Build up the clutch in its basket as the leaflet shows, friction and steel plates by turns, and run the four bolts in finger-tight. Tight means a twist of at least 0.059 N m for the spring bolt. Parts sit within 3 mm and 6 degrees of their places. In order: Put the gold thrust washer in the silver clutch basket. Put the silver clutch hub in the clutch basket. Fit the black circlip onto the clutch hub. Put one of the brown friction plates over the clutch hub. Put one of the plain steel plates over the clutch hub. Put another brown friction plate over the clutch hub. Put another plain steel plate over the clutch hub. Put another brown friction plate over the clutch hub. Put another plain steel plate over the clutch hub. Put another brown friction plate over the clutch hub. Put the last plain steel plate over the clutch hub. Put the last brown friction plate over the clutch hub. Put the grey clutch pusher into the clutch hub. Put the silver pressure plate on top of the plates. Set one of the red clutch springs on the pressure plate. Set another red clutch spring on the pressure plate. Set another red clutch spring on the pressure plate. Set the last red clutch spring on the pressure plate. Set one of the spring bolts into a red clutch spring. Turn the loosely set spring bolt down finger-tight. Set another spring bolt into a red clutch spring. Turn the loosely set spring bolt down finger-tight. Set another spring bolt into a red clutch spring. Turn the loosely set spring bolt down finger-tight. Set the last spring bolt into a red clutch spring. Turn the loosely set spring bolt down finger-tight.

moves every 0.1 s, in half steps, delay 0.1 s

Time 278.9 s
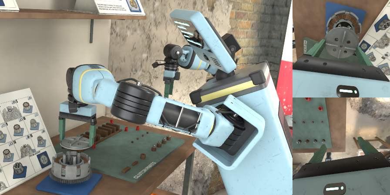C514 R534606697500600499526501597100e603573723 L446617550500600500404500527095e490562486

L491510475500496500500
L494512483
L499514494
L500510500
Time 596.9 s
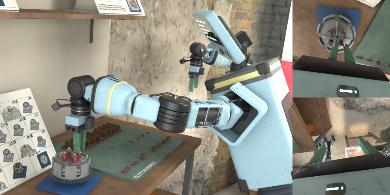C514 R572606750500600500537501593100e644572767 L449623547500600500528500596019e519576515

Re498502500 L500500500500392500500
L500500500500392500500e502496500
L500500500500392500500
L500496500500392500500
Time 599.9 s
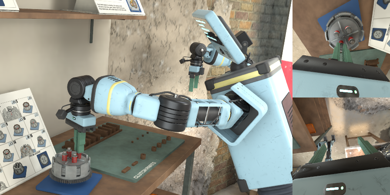C514 R572606750500600500537501593100e644572767 L449623547500600500443500582009e519575516

L500500500500598502500
L500500500500598500500
L500500500500598500500e502496500
L500500500500598500500
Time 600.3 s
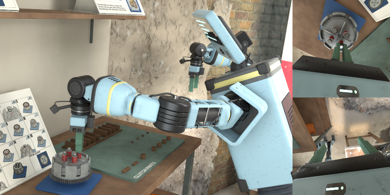C514 R572606750500600500537501593100e644572767 L449623547500600500512500599009e519576516

L500500500500598500500
L500500500500598500500
L500500500500598500500
L500500500500598500500
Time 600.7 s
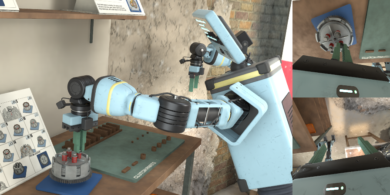C514 R572606750500600500537501593100e644572767 L449623547500600500569500572009e519576516

L500500500500598500500e502496500
L500500498500594500500
L500500500500576500500
L500500500500556500500
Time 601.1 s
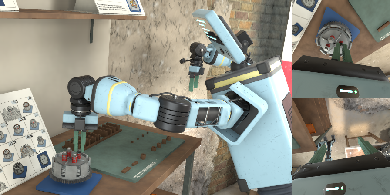C514 R572606750500600499537501593100e644572767 L449623547500600500600500501009e519575515

L500500500500536500500
L500500498500518500500
L500500498500510500500
L500500500500510500500
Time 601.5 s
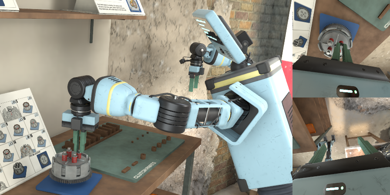C514 R572606750500600499537501593100e644572767 L449623547500600500598500479009e519576515

L500500500500512500500
L500500500500512500500
L500500500500510500500
L500500500500510500500
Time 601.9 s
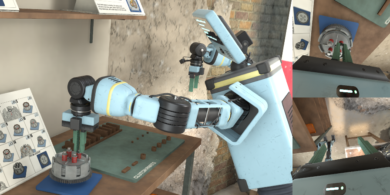C514 R572606750500600500537501593100e644572767 L449623547500600500595500470009e519576515

L500500500500510500500
L500500500500510500500
L500500500500512500500
L500500500500512500500
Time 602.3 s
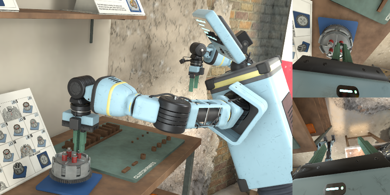C514 R572606750500600500537501593100e644572767 L449623547500600500593500464009e519576515

L500500500500510500500
L500500500500510500500
L500500500500512500500
L500500500500512500500
